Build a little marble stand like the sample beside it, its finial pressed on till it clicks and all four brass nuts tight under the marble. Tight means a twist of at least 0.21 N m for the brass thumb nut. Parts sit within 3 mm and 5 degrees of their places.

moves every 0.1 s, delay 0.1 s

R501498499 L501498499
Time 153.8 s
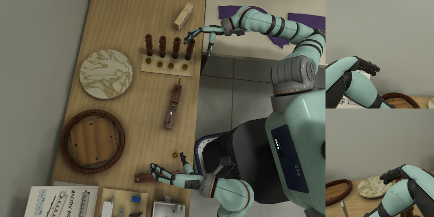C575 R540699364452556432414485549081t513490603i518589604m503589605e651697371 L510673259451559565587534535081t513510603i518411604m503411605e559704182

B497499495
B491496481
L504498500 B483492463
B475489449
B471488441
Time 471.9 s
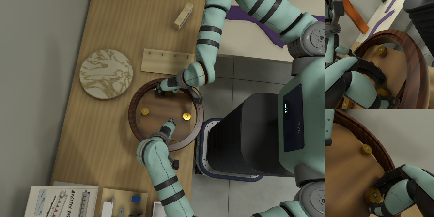C575 R512711324500600500400500507022t507521605i520557606m505553605e559646390 L512711285500600500460500408039t513487605i520435605m505436605e537665202

Rt505490499i500510500m500514500 Lt499500500m500499500
R501498500t507490499i499506499m500510500 Lt501497500
Rt504496500i500502500m500504501 Lt501496500
Rt501500500
Rt499502501
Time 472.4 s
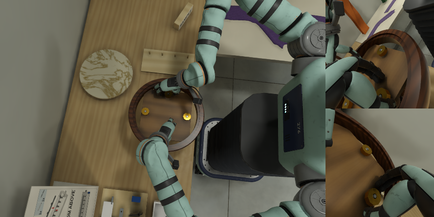C575 R512711323500600500400500507041t513512604i520566605m505566606e559646390 L512711285500600500460500409040t512487604i520435605m505434605e537665202

hold
R501498500
R501493500t500501500 L501494500
R501487500 L501487500
R502485500 L502484500
R502484500 L502484500
R501488500 L501488500
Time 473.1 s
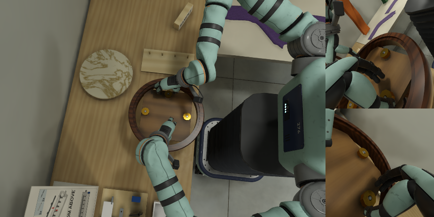C575 R512707324500600500400500507040t513513604i520565605m505565606e560644391 L512707285500600500460500408040t512487604i520435605m505434605e537663202

hold
L501498499
hold
R501498499
hold
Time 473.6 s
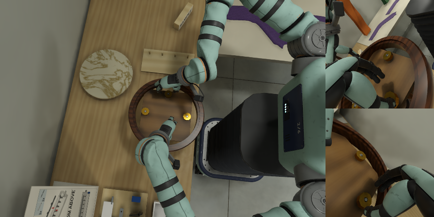C575 R512704324500600500400500507040t513513604i520565605m505565606e561642391 L512704285500600500460500409040t512487604i520435605m505434605e537661202

hold
R502498500 L501498500
hold
R501498500
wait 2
R504502498 L500505499
R507506497 L499512499
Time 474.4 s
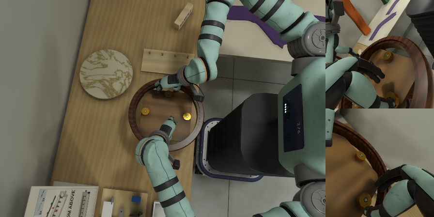C575 R512704323500600500400500507040t513513604i520565605m505565606e561642391 L512704285500600500460500409040t512487604i520435605m505434605e537661202

R506509498 L499514499
R503510500500500499500 L500512499
R501510500 L501507500
R501508500
R501504500 L502499500
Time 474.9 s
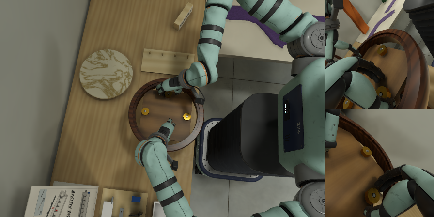C575 R513709323500600500400500507040t513513604i520565605m505565606e559645390 L511710284500600500460500408040t512487604i520435605m505434605e537665202

hold
R502499500
hold
Rm500499500 Lt500498500i500502500m500502500
R501499500500499500500t500505500i499498500m500497499 L501498500500499500500t501496500
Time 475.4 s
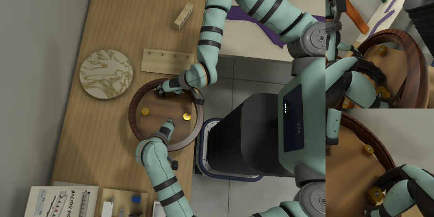C575 R514711323500600500400500507040t513513604i520565605m505565606e559646390 L511711284500600500460500409040t512487604i520435605m505434605e537665202

R501498500500496500500t500502500m500498500 L501498500500496500500t500498500
R501498500500488501500t500505500i499497500m500497500 L501499500500487500500t500496500i500502500m500502500
R501499500500477500500t500499500i500499500m500501500 L501499500500477500500t500501500i501500500m501500500
R501499500500463500500m500501500 L501498500500464500500t500501500i500499500m500499500
R501498500500453500500 L501498499499453501500i500499500m500499500
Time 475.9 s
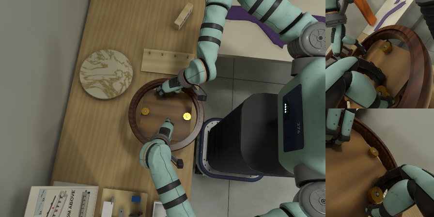C575 R513711323501600500402501479034t513516605i520563605m505563605e564649397 L511711284500600499486499401035t513484604i520437605m506437605e539662196

R502498500499451500500 L502498499500451501500
R501499500499452500500 L502498500501452500500
R499498500499452500500 L501499500501452500500
R499498499499451500500 L500499500500451501500
R500498498499449500500 L500498500500449501500
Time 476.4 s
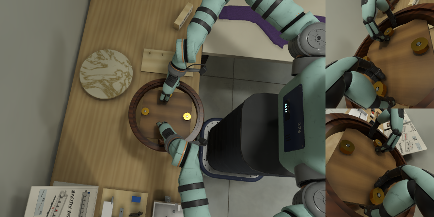C575 R514711323500600501450501414036t512515605i520563605m505564605e567651400 L511711284501600499564499424037t512485604i520436605m506435605e540655195

R501498498499448499500 L501498499500448501500m500503500
R502498498499448499500 L502498498499448501500
R502498498499448500500 L502498498499448500500m499505499e489475550
R502498498500463500500 L502498498499464501500m499506499
R502498498501485500500 L503498498498485501500m499507499
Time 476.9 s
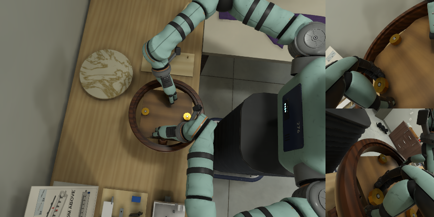C575 R513711323500600499545499410036t512515605i520563605m505564605e557662388 L511711284501600501599499512039t513485604i520436605m506433606e534646214

hold
L503498499i500502500m499506499
Li500501500
Rt500501500i500499500m500499500 Lt500499500
R501498500500501500500t500507500i500493500m500493500 L502499500500501500500t500494500i499500500m500502499
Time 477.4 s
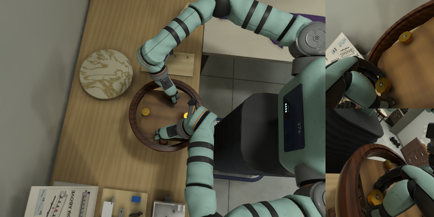C575 R513711322500600500556500417036t512515605i520563605m505564605e555662385 L511711284500600500597500525037t513485604i520436605m505436606e534644219

R502498499500503500500t500512500i500488500m500488500 L502499500500503500500t500488500m501501500
R502498499500508500500t500512500m500488500 L502498499500508500500
R502498500500515500500t500503499i500500499m500500499 L502498499500515499500t500501500i500501500m500502500
R501499500500527500500t502509497i499500499m500499498 L502499500500528499500t501500499i500504500m500505499
R501499500500540500500t503514495i499498498m500497496e517492525 L501499500500540500500t501496498i500507499m500507498
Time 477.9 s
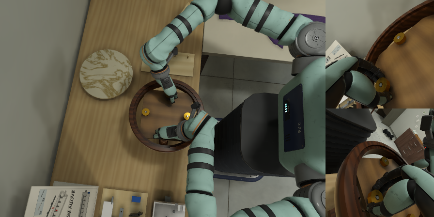C575 R513711322500600500539500408024t511520605i520556605m505557606e557662388 L511711284501600500600499506029t513477604i520436605m505435606e534646215

R501499500500547500500t503513497i499496499m500495498 L501499500500546500500t501491497i500507499m500508498
R502498500500548500500t502513497i499493498m500493498 L502499500500548500500t501490498i500507499m500509498
R502498500499548501500 L502499499501548500500i500506499
R501498501499548501500 L502498500501548500500m500508498
R502498501500547500500 L501498501501548500500t500491498m500509498
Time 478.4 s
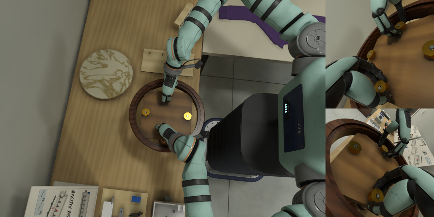C575 R513711322500600501453501412022t512523604i520556605m506558605e566653400 L511711284501600499568499426020t513474603i520444605m505439605e540654196

R502499501500546500500 L500499501501546500500t500490497
R501499501500546501500 L500499501500546500500t500489497m501508498
R501498501500547501500 L501499502500548500500
R501498501500549500500 L502499503500549500500
R501498501500549500500e477487466 L503499503500548500500
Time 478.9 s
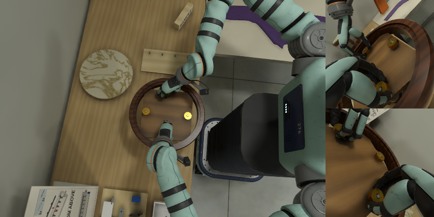C575 R513711322501600499402501482022t512523604i520556605m506558605e564646396 L511711284500600499484499401019t515475604i520446604m505441605e539660196

R502498501501535501500 L503499502500536500500t498488496i499502500m500505499
R502498501502515501500 L502499502500517500500t496488496m500503499
Rt504511497m499492497
L503498503i500501500
Lt496488496i500502499m500503499
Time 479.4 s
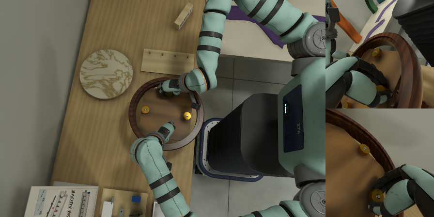C575 R513711323500600500403500523021t512523604i520556605m505558605e557642386 L511711284500600501445501416014t515473603i519448604m505445604e536665205

Lt499491497m500504499
Lm500504499
Li500501500
hold
Lt499496499i500502500m500501500
Rt502510498i500495499m500494498
Rt501504499i500498499m500497499 L502499500499499500500t498501501i500499501m500498501
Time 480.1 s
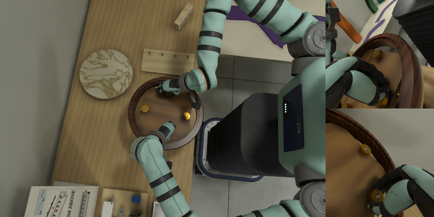C575 R513711323500600500403500523021t512523604i520556605m505558605e557642385 L511711284500600501445501416002t515465601i519450603m505450603e536664206

R501498499500498500500t500499500i500501500m500501500 L501499500499498500500t497511503i501492502m500492502
R501498499500489500500t500499500m500501500 L501498500500490500500t497519503i501486502m500487502
R501498500500479500500t500498500i500502500m500502500 L501499499500479500500t497520502m500488501
R501499500500467500500t500498500i500502500m500502500 L501499499499466500500t498518501i500492500
R501499500500455500500t500495500i500505500m500504500 L501499499499455501500t499508500i500497500m500497500
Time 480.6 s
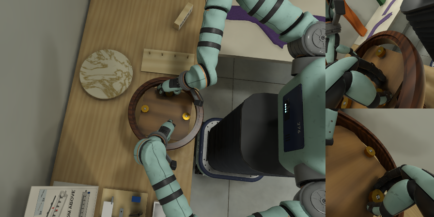C575 R513711323500600500400500506025t513521604i520558605m505560605e559643389 L511711284500600500461500408027t513479604i520440605m505439605e537664202

R501499501500450500500t500494500 L501499500500451501500t500502500
R501499501499450500500 L502498500501451500500
R500498500499452500500t500498500i500502500m501501500 L502498499501453500500
R499498500499454501500e500518503 L501498499501455501500
R499498499499454500500 L500499498500453501500m499503500
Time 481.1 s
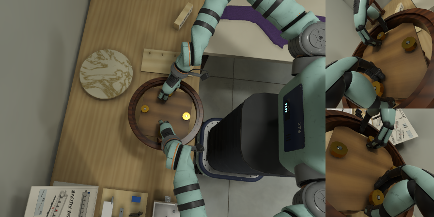C575 R514711323501600501433501426035t513515604i520563605m505563605e567647400 L511711284501600499547499412038t512486604i520436605m506433605e541654194

R500499498499451500500 L499499498500450500500t500499500m498506499
R501498497499449500500 L500499497500448500500m498509499
R502498498500448499500 L501499497499448501500m499506499
R502498498500458499500 L502498498499459501500
R502498498500479500500 L503498499499479501500m500503500
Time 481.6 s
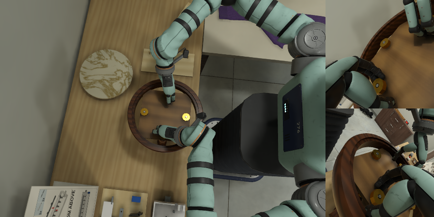C575 R513711323500600500521500402035t513516604i520563605m506564605e560660393 L511711284501600501599499487037t513485604i520436605m505434606e535648208

R502498498500494500500
Lm500503499
Lm499505499
Rt500505500i500496500m500495500 Lt500496500i500505500m499503499
R501499500500502500500t500511500i500490500m500489500 L502499499499502499500t500490500i500511500m499502499
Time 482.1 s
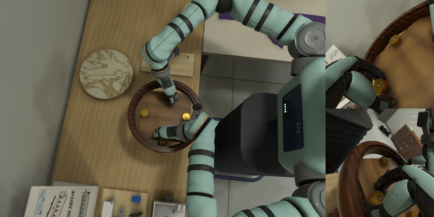C575 R513711322500600499539499408035t513515604i520563605m506564605e557661389 L511710284499600500600501506038t513485604i520437605m506433606e534646213

R502498500500507500500t500512500i500489500m500488500 L502499499499507499500t500489500i500512500
R502498500501513500500t500501500i500499501m500500499 L502499499500513500500t500493500i500502499m500501499
R501499500501524500500t500500499i500504500m499499498 L502499499500523500500t500501500i499501499m500502500
R501499500500537500500t501505498i500502499m499496497e516489520 L502499499499537499500t501495498i499506498m500508499
R501499501500546500500t501510497i499498499m499494498 L501499499500546499500t501490497i499509498m500511498
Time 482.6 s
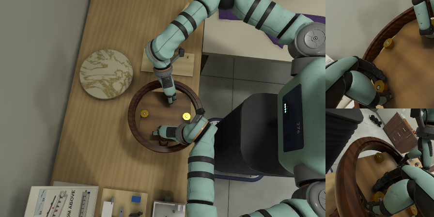C575 R513711322500600500518500402023t513522604i520557606m506560605e560660393 L511711284500600500599500484025t513475604i520443605m505434605e535649207

R500498502500549501500t501508498 L501500499500549500500
R500499502500549501500t501508498i500496499m500490497 L500500499500549500500
R501499502499548500500t500505499i500496499 L500499500501548500500t499493498i499505499
R501499503499547500500t500503499m499487496 L499499501501548500500t498493498m500506499
R501499503500548500500 L499499501500548500500t498493498m500507499
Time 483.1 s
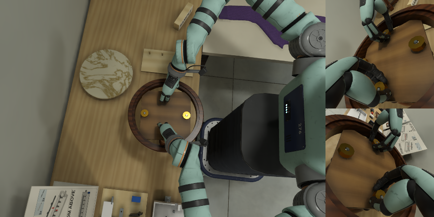C575 R514711322501600500434501425015t514531602i519554604m507563606e567648399 L511711284500600499549499413015t515471603i520449604m505439605e541654194

R501499503500549501500i500499500m498487497 L500499501500549500500m500508498
R501499503500550501500t499504499 L501499500501549499500m500509498
R501499502501550501500m499489497 L502499500501549499500
R502499501501550500500t498506498m499489497 L502499501500550499500t500493498
R502499502501542500500t498507498i500498500 L502499502500542500500i500502500
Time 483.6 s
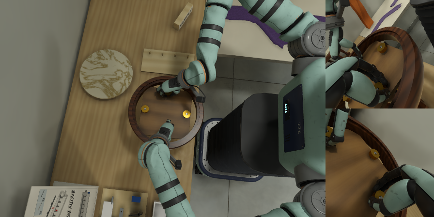C575 R513711322501600499400501508015t515529603i520552604m506560606e559644389 L511711284500600500459500409012t513470603i519452604m505439605e537663202

R503498502501522501500 L502498502500522500500t501494499i500503500
R503498501 L502498502500507500500t500496499m500503499
R503499501501501500500t499508498m500489497 Lt500500501i500501500m500501500
Lt499504502i500500501m500500501
Ri500499500 Lt499503501i500498500
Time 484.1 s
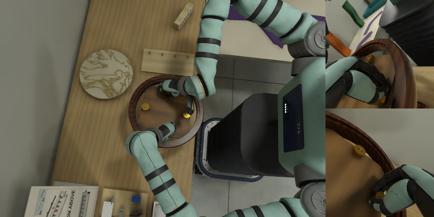C575 R513711323500600500410500544013t514529603i520550604m505560606e554640380 L511711284500600500427500431000t514464602i519454604m505447603e534664212

Rt499507498m499490497 Lm500500501
Rt499503499m500496499 L502498500t499505501i501496501m500498501
Rt500499500i500501500m500501500 Lt499513502i501489502m500493501
Ri500502500 Lt499519502i501484501m500489501
Rt500498500i500503500m500501500 Lt499517501i500485500m500490500
R502499500t499497500i500503500m500501500
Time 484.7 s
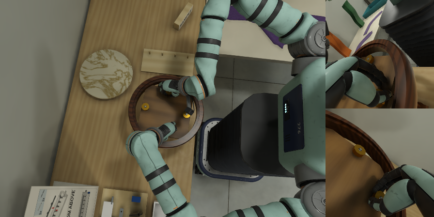C575 R513711323500600500410500545015t515529603i520551604m506562606e554640379 L511711284500600500427500431021t513476604i520444606m505441605e534664211

Rt499494500i500506500m500504499 L501498500t500505500i500496500
Rt499488501i500513501m499507499
Rt499489501i500514501m499506499
R501498500t499491501i500508501m499502500
Rm500497500
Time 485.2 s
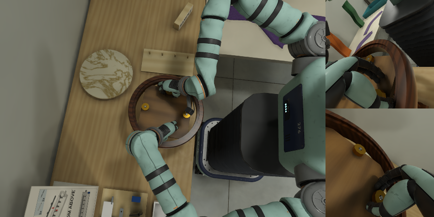C575 R514711323500600500410500545037t513517604i520565605m505569606e554640379 L511711284500600500427500431040t513487605i520435605m505435605e534664211

hold
hold
Rt500499500
R501498500 L501498500
R501493500 L501493500
R502487500 L501487500
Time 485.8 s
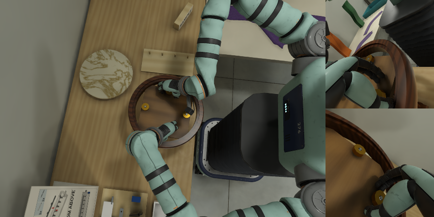C575 R513710323500600500410500545039t513514604i520565605m505565606e554639379 L511711284500600500427500431040t513487605i520435605m505435605e534664212

R502483500 L502483500
R501483500 L502483500
R501488500 L501489500
L501495500
hold
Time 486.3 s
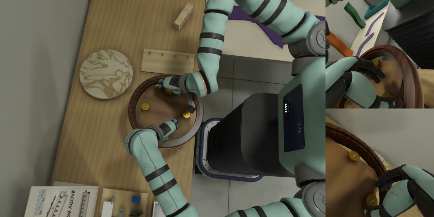C575 R514704323500600500410500545039t513513604i520565605m505565606e556635380 L511704284500600500427500431040t513487605i520435605m505435605e534660211

hold
hold
hold
hold
R501499501
hold
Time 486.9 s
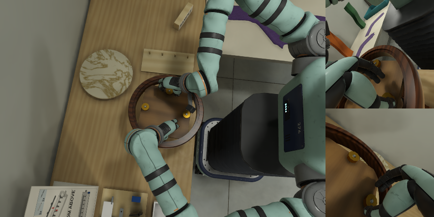C575 R514704323500600500410500545039t513513604i520565605m505565606e556635380 L511703284500600500427500431040t513487605i520435605m505435605e534660211

hold
R502502504 L493500506
R503506508 L486503511
R502509507 L490507509
R501510503 L496511504
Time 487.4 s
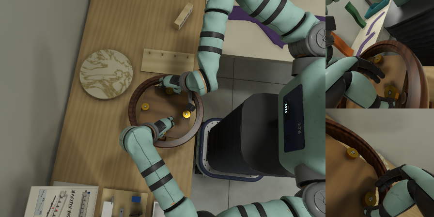C575 R514706325500600500410500545039t513513604i520565605m505565606e556636382 L507705287500600500427500431040t513487605i520435605m505435605e533661216

R501510500 L499513500e499505504
R501509499 L501512499
R501505499 L502506499
hold
hold
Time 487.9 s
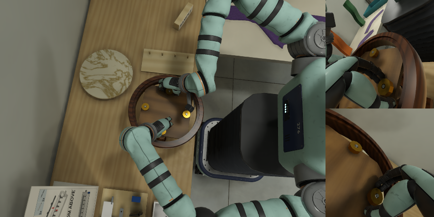C575 R514711325500600500410500545039t513513604i520565605m505565606e555640382 L506711288500600500427500431040t513487605i520435605m505435605e533664217

hold
R501499500500498500500t500502500m500499500 L502498499500498500500t500496500i500501500m500501500
R501499500500495500500t500506499i500497500m500496499 L502498498500496500500t500492499i500504499m500503499
R501498500500487500500t500502500i500499500m500499500 L502498498500490500500t500497500i500501500m500501500
R501498500500478500500t500506499i500497500m500496499 L501498499500483500500t500501500i500501500m500501500
R502498500500471500500t500499500i500499500m500500501e514510525 L501498500500478500500
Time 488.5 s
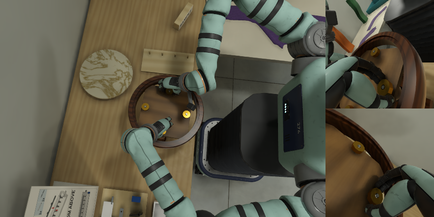C575 R514711325500600500406500535034t513517604i520564605m505563605e557641385 L507711287500600500433500425032t513482604i520437605m505437605e533664215

R501499501499468500500m500501500 L501498500500475500500t500502500
R501499500499467500500m500501500 L501498500500475500500
R501498500500469501500 L501498499501476500500
R500498500499480501500 L501498499501485500500
hold
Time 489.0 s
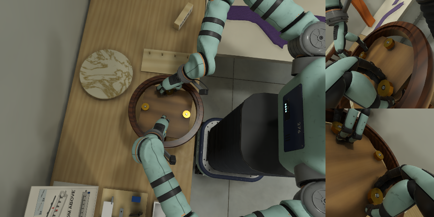C575 R514711326500600501403500477034t513516604i520563605m505563605e565646397 L507711287500600500473500404035t513484604i520437605m505437605e536662204

hold
hold
Rt500505500i500495500m500495500 Lt500495500i500505500m500504500
Rt500510500i500490500m500490500
Rt500507499i500497499m500497499 Li500505500m500504500
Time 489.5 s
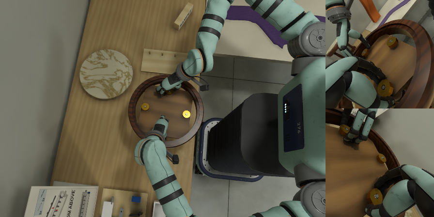C575 R513711325500600499404500471030t513518604i520561605m505561605e566647398 L506710287500600500477500403032t513483604i520439605m505438605e536661203

Rt500498500i500499500m500499500 Lt500496500i500505500m500504500
Rt500506499i500496499m500496499 Lt500501500m500504500
Rt501517495i499490498m500490497 Lt501494498i500502499m500502499
Rt503528490i498485496m499486495 Lt502484496i499506498m500505498
Rt503528489m499486494 Lt503475492i498510497m500508497
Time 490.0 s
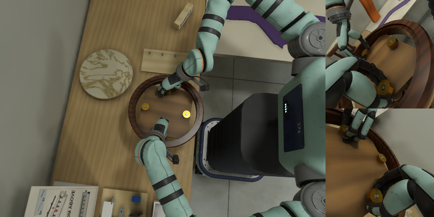C575 R514711325500600499404500472022t513521604i520556605m506557605e566647398 L507710287500600500477500403025t512481604i520444605m505443605e536661203

R502498500501504500500 Lt503475492i498511497m500509497
R502498501500511500500 Lt503474490i498513496m499510496
R502498501500519500500i498486495
R502498501500527500500m500486494e486492481 Lt504472489i498516495m499512495
R502498500500528500500 Lt504474490i498515495
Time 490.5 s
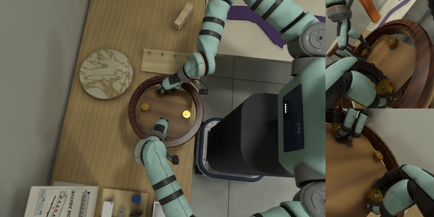C575 R514711326500600500401500488020t513523604i520555605m505556605e564646396 L506711287500600500477500403021t512477604i520444605m505444604e536662203

R502498500501524500500 Lt504476491i498514496m500511496
R502498501501522500500 Lt503477492i498513496m501509497
R502498501500522500500 Lt503479493i499512497m501508497
R502498501500522500500 Lt503481494i499511497m500507497
R502498501500521500500 Lt502483495i499510497m500507498
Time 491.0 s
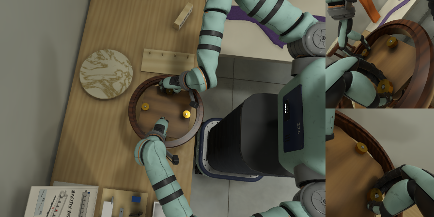C575 R514711326500600500406500535020t513523604i520555605m505556605e557641385 L506710287500600500477500403021t512477604i520444605m505445604e536661203

R502498500500516500500 Lt502485496i499508498m500506498
Lt502486497m500505499
R502498501500502500500 Lt502487497
hold
Lt501488497i499507498m500504498
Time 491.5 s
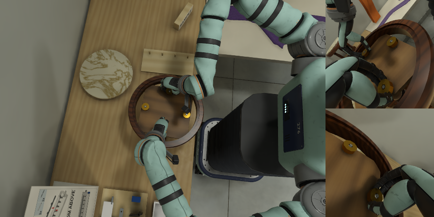C575 R514711325500600500417500555020t512523604i520555605m505556605e554638379 L506710287500600500477500403022t513478605i521444605m505444605e536661203

R502498501500499500500t502514496i499493498m500493498 Lt501490498i499506499
R502498501500497500500t501500500i500499500m500499500 Lt501491498m500503499
R502498501500491500500t500499500i500501500m500501500 Lt501490498
R502499501500482500500t500499500i500502500m500501500 Lt501489497m500504499
R502499500500474500500t499499500i499502500m500502500 Lt501490497
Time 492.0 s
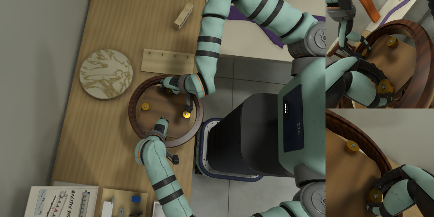C575 R514711326500600500412500547024t513521604i521557605m505558605e555639381 L506710287500600500477500403022t513478605i521444606m505444605e536661203

R501499500500469500500t499498500i499502500m500502500 Lt501491498m500503499
R501499500499467500500t500494500i499506500m500506500
R501498500499466500500i500505500m500504500 Lt501487497i499507498m500505498
R501498500500473501500t501497500i500503500 Lt502486496
R501498500500486501500 Lt501488497i499506498
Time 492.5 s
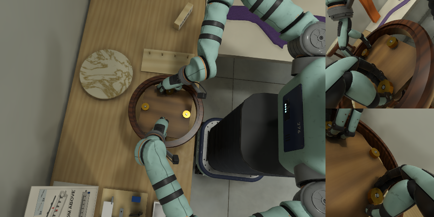C575 R514711326500600500400500491035t512516604i520563605m505563606e562646394 L506710287500600500477500403018t512476604i520446605m506446604e536661203

Lt501490498i499505499m500503500
hold
Lt502491498i499505499
Rt500506501i500494500m500494500 Lt502493498i499504499m500502499
Rt500511501i500489500 Lt502495499i499504499m500501499
Rt500505500i500494500m500494500 Lt502495499i499503499
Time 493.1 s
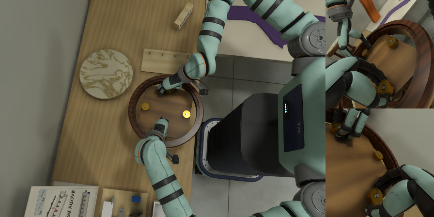C575 R514711326500600500401500484033t513516604i520562606m505562606e564647397 L506710287500600500477500403021t512478605i520444606m506445605e536661203

Rt500506500i500496500m500494500 Lt502495499m499500500
Rt500507498i499496499m500496499 Lt502493499i500504499m500501500
Rt502519494i499490497m499492496 Lt502489498i499506499m500503500
Rt502523492i499488496m499490495 Lt502485496i499508498m500505498
Rt502521492
R501498500500504500500t502522492i498488496m500489496 Lt502488497i499507498
R501498500500511500500 Lt502490498i499506499m500503500
